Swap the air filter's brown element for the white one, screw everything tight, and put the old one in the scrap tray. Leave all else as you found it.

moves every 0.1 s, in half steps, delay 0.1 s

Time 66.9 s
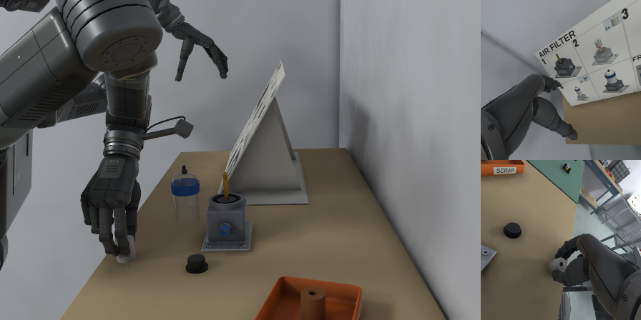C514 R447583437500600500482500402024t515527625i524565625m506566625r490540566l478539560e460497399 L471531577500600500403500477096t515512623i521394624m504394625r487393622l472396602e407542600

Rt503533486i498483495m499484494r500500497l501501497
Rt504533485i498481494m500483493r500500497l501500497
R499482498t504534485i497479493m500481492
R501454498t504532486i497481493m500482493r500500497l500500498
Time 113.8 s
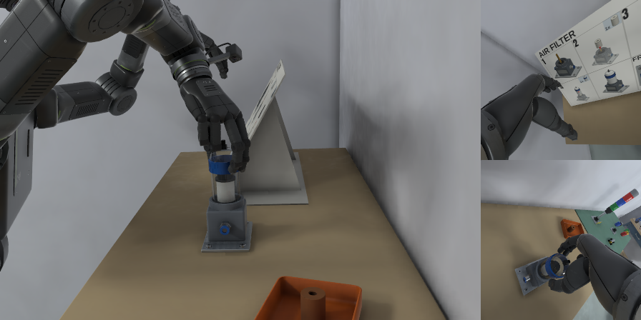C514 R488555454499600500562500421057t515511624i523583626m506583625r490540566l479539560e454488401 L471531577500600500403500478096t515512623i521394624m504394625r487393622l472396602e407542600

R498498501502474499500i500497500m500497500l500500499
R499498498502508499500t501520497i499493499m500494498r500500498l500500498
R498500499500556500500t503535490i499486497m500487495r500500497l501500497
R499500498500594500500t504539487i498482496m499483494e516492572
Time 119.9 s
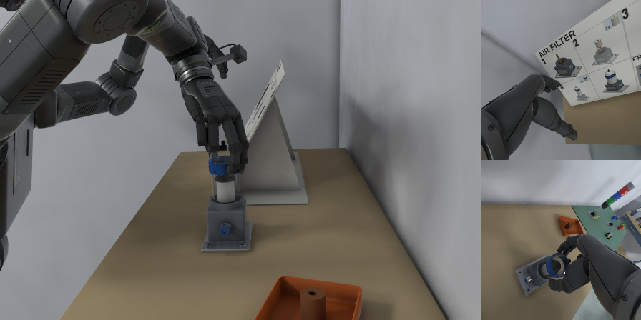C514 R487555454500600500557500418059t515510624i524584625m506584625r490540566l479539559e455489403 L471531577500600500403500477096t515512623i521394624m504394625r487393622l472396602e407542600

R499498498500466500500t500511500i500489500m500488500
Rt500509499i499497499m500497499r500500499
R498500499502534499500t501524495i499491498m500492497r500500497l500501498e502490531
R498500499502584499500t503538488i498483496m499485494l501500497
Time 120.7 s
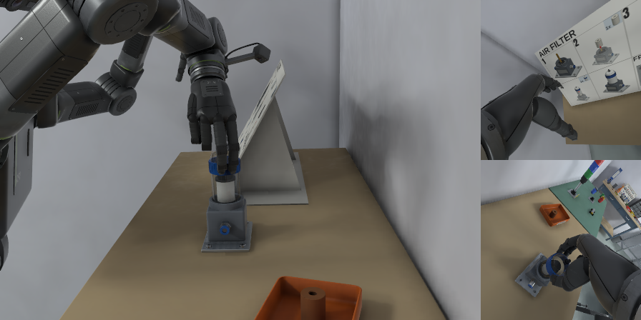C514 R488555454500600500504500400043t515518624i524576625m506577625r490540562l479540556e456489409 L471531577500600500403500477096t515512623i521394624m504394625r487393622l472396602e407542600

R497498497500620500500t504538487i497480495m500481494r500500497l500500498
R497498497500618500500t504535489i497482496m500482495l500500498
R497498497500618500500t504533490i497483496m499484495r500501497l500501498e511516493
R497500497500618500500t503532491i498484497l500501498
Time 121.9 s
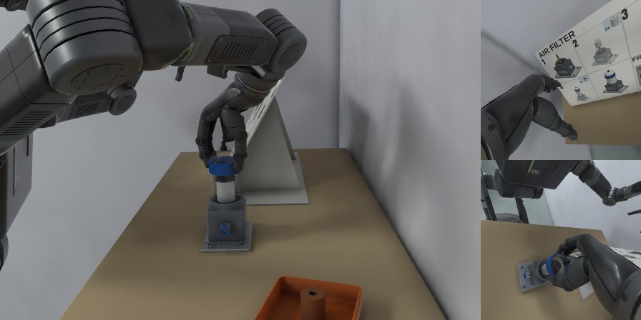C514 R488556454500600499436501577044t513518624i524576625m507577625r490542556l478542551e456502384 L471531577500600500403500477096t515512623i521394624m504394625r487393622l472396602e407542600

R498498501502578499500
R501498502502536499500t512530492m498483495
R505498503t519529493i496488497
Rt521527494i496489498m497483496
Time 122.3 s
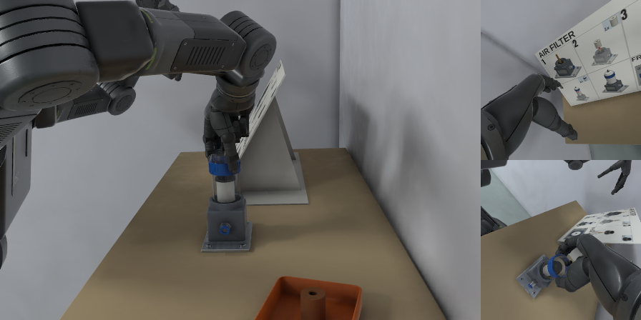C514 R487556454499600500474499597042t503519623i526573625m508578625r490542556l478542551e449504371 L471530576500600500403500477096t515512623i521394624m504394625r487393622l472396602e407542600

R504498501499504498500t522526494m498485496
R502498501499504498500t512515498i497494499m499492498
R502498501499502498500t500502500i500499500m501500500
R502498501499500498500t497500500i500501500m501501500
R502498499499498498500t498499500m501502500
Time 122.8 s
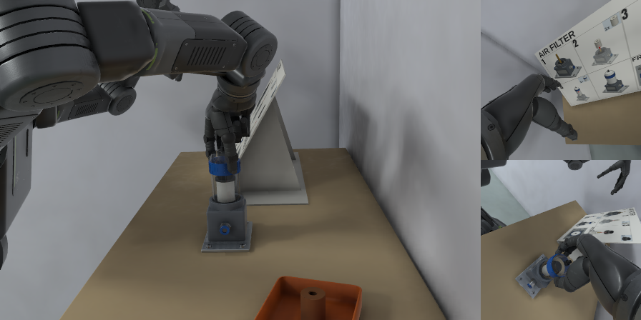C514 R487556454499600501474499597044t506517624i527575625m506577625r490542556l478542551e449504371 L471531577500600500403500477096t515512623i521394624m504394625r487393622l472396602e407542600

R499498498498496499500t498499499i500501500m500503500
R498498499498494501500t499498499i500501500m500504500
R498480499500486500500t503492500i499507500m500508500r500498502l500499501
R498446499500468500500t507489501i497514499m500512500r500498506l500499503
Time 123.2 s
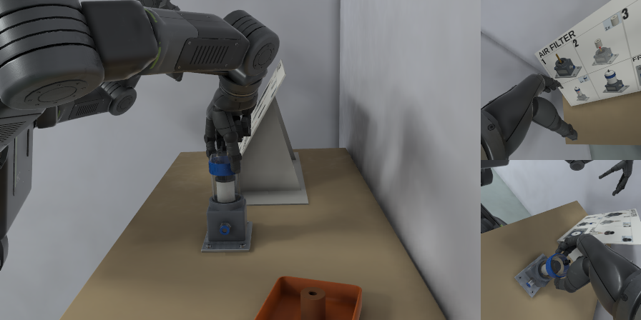C514 R488556454500600500472500596049t504515623i527577626m507580625r490542556l478542551e449504372 L471531577500600500403500477096t515512623i521394624m504394625r487393622l472396602e407542600

R489410497500452500500t508496501i497506500m500505500l500499503
R471388491500440500500t506495501i498506500m499506500l501499506
R443386480500434500500t504492500i499507500m499509500r500500502
R413400470500430500500t503486500i500512500m500515500r500500502l501499504
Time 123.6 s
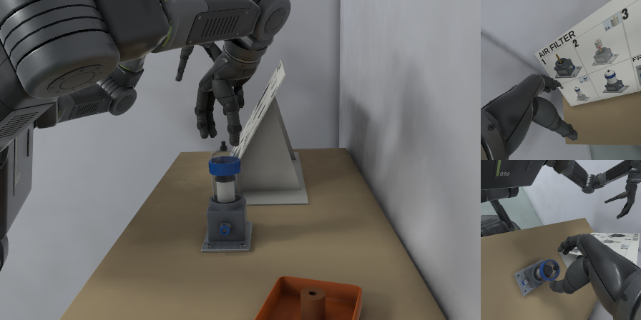C514 R486541453500600500445500584066t512507624i524587625m507589625r490540562l478540555e452501378 L471531577500600500403500477096t515512623i521394624m504394625r487393622l472396602e407542600

R403432464498434501500i500511500m500511500r500500502l500499502
R414470468498440501500m500504500r500500502
R442498477499454502500m500498500r500500502l500500501
R470506490499474502500r500500502
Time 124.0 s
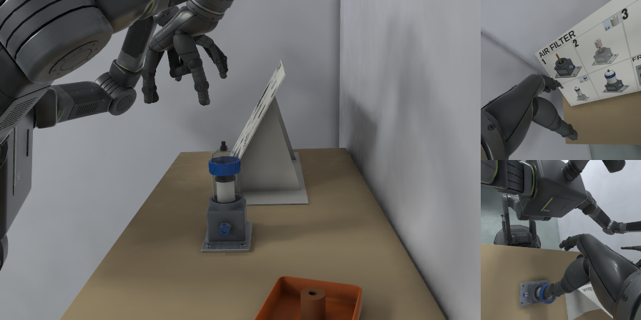C514 R469526447501600500414501552093t515494624i524600626m506603626r490540564l478539559e449497378 L470530577500600500403500477096t515512623i521394624m504394625r487393622l472396602e407542600

R491502496
R498498499500500500500
hold
hold
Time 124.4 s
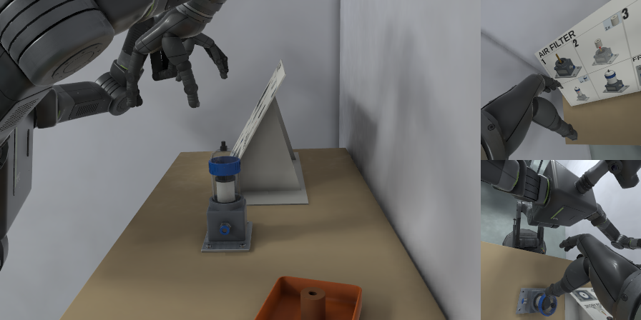C514 R465527446500600500409500542092t515493624i524600626m506600626r490540566l478539559e450498378 L471531577500600500403500477096t515512623i521394624m504394625r487393622l472396602e407542600

hold
hold
hold
hold
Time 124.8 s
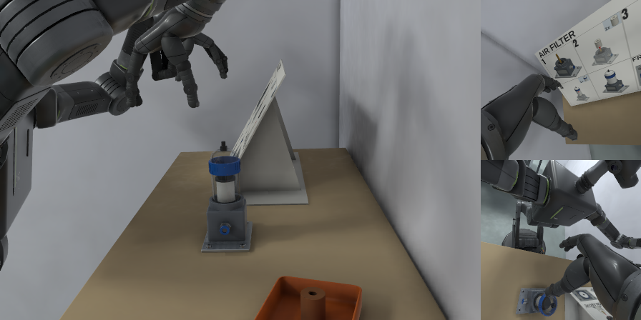C514 R465527446500600500409500542092t515493624i524600626m506600626r490540566l478539559e449498377 L471531577500600500403500477096t515512623i521394624m504394625r487393622l472396602e407542600

hold
hold
hold
hold
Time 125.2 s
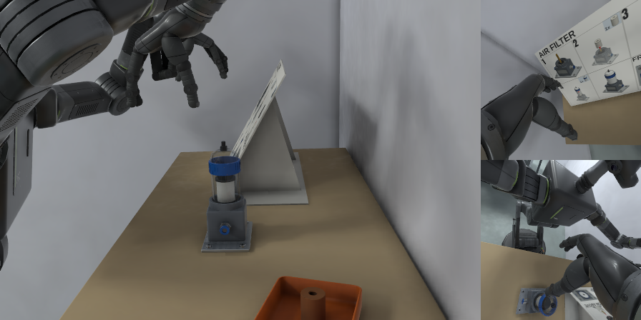C514 R465527446500600500409500542092t515493624i524600626m506600626r490540566l478539559e450498377 L471531577500600500403500477096t515512623i521394624m504394625r487393622l472396602e407542600

done
